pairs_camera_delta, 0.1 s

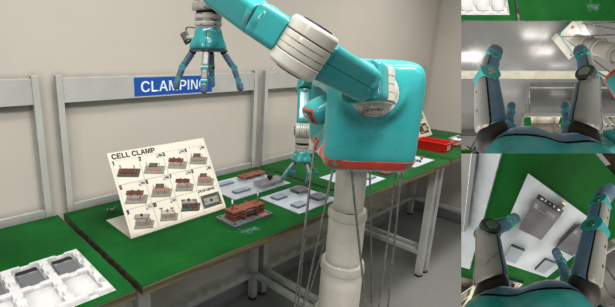R 309 108 1746, -2 97 25, 47 23 -85, 77, tips 0 -45 123, 94 0 110, 0 45 123, -96 0 109. L -51 -156 897, -2 97 25, 7 -25 97, 126, tips 0 73 123, 73 0 123, 0 -73 123, -73 0 123. Base. Camera 614, 2 -97 -25

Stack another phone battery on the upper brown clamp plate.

R: position x=+3 y=+18 z=+9 thumb thumb_x=+0 thumb_y=+0 thumb_z=-1 index index_x=+2 index_y=+0 index_z=-2 middle middle_x=+0 middle_y=+0 middle_z=+0 ring ring_x=+0 ring_y=+0 ring_z=+0 | L: position x=+0 y=+0 z=+0 rotation rx=+0.0 ry=+0.0 rz=+0.1 | base forward=+0 left=+0 turn_left=+0.0
